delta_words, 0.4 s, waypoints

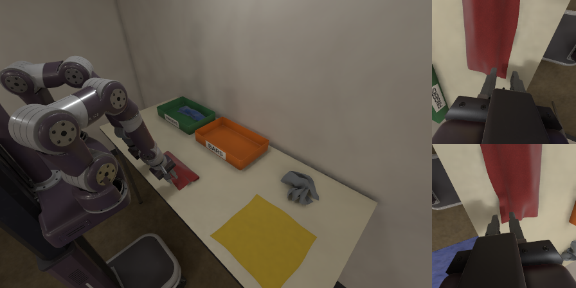R -222 704 640, 22 95 21, 69 -30 66, 24. L -356 704 769, 22 95 21, -69 30 -66, 33. Base. Camera 760, -2 62 78, 100 3 0

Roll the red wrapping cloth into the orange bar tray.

R right 25 up 33 near 10 tipnear 6 tipleft 5 open 4 L right 17 up 33 near 1 tipnear 5 tipleft 6 open 17
